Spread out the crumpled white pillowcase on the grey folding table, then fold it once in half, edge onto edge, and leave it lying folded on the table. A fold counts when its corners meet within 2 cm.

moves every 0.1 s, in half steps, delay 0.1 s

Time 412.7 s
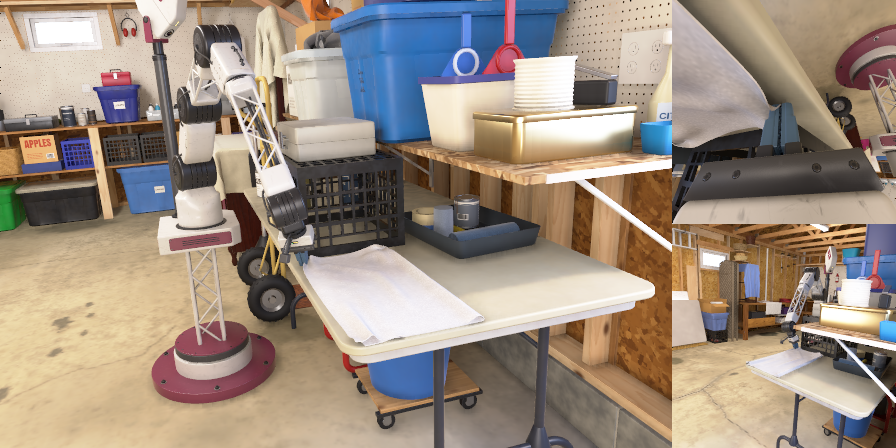C515 R469631618515592537401511513001e407473693

hold
hold
R505498503
R509490503502500499500
R514488504501502497500
R516490503501504496500
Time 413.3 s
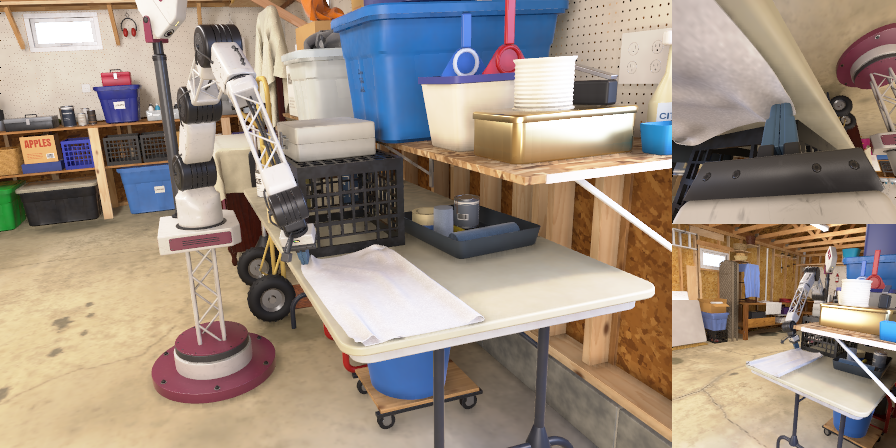C515 R470630618516591538402511513000e407473694

R516494503501506496500
R516496503503508495500
R516498503502508493500
R514498504500508494500
hold
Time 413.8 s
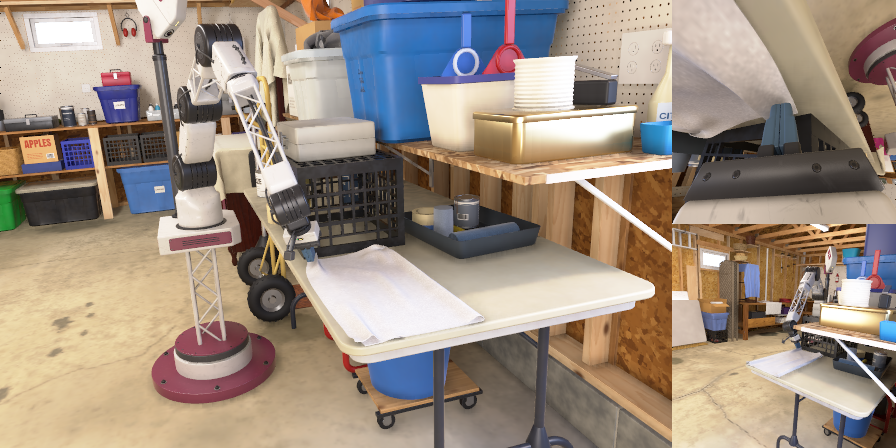C515 R474629619523590537403516520000e407472695

R503498501
hold
R500500500
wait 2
R494488495
R489472491502500499500
R486472490506506498500
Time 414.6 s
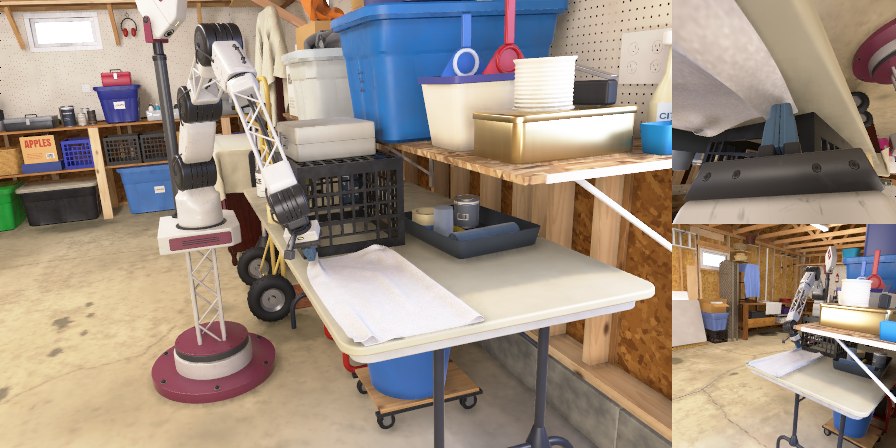C515 R474627619523590537404516521000e406471696

R485486492512512498500
R485496492516516499500
R484498490516518499500
R482500489516516497500
R482500491518516497500
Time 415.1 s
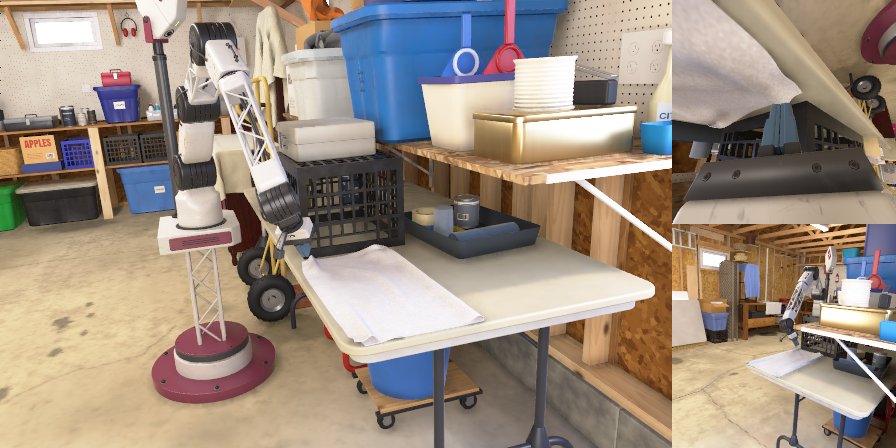C515 R470624616530585544407514534000e402472692

R482500491518518498500
R482500491516518499500
R482500491516516499500
R484498490516516499500
R484498490514516498500
